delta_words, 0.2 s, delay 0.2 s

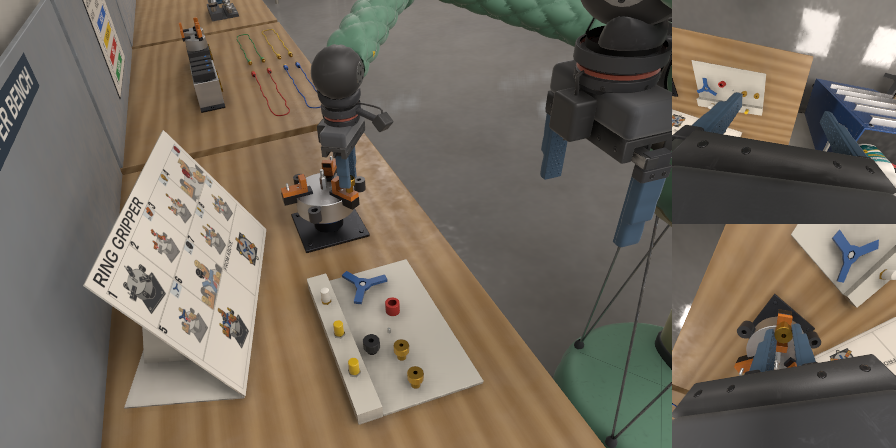R -31 532 841, 0 100 0, -34 0 -94, 24. L 216 311 418, 0 100 0, 24 0 -97, 110. Camera 686, -6 61 79, 99 10 0

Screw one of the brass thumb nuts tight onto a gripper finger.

R right 1 down 1 cw 52 close 24 L right 0 tipaway 0
